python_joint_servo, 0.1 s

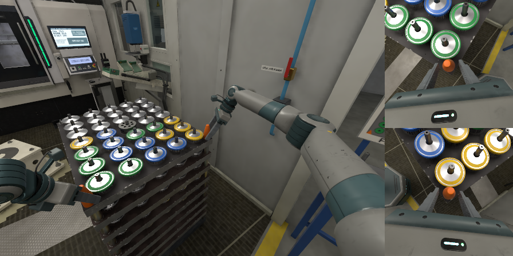R joints 84 38 -78 55 105 -78 -58, 801 -295 83, 14 45 -88, 95 -30 0, 64. L joints 85 60 -87 134 66 -72 51, 551 229 84, 42 -20 -88, -44 -90 0, 64. Torso joints 664. Base. Camera 143 -24 563, 82 -23 -53, -27 -96 0
right.servo_j([1.460, 0.656, -1.362, 0.959, 1.825, -1.358, -1.009])
right.gripper.move(0.064)
left.servo_j([1.488, 1.050, -1.524, 2.336, 1.148, -1.260, 0.891])
left.gripper.move(0.064)
torso.move(0.664)
base.move(0.000, 0.000, 0.000)

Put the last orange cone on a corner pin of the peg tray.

right.servo_j([1.534, 0.653, -1.342, 0.954, 1.829, -1.437, -0.978])
left.servo_j([1.591, 1.045, -1.463, 2.332, 1.293, -1.329, 0.869])
base.move(0.000, 0.000, 0.001)
